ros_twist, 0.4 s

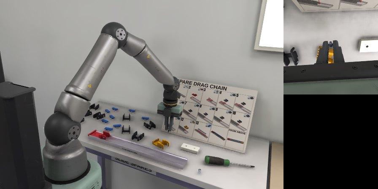R 532 -187 68, 0 0 -100, 4 -100 0, 10. Base. Camera -469 -567 603, 83 45 -32, 48 -88 2

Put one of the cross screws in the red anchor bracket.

twist: {linear: {x: -0.056, y: 0.121, z: 0.050}, angular: {x: 0.00, y: 0.01, z: 0.65}}
gripper: {position: 0.007}
cmd_vel: {linear: {x: 0.000, y: 0.000}, angular: {z: 0.000}}
